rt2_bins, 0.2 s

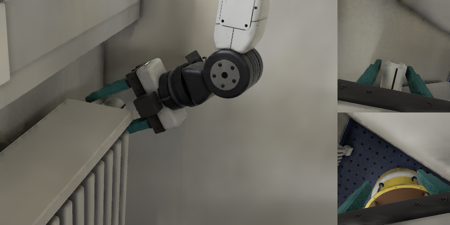R 433 -22 699, 0 0 -100, 0 -100 0, 110. L 680 347 566, 70 50 -51, -36 -37 -86, 60. Camera -34 645 937, 78 -47 -42, -49 -87 7

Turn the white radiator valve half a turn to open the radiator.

0 128 128 128 128 128 128 0 127 127 126 107 149 127 117
